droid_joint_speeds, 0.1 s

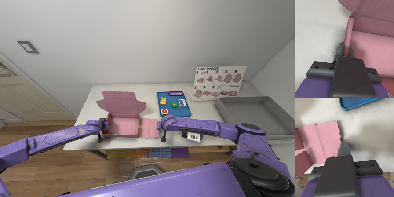R joints 42 55 101 123 -119 -83 106, 404 -156 22, 29 9 -95, -17 -98 -14, 0. L joints 75 61 67 113 -133 -52 82, 499 232 25, 51 -9 -86, -22 -98 -2, 14. Torso joints 815. Base. Head -9 50. Camera 124 -14 727, 63 -10 -77, -16 -99 0

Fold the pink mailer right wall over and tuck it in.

[-0.19, 0.42, 0.13, 0.01, -0.01, 1.28, -0.62, 0.94, 0.00, 0.00, 0.00, 0.00, 0.00, 0.01, 0.00, 0.91, 0.000, 0.000, 0.000, 0.00, 0.00, 0.00]
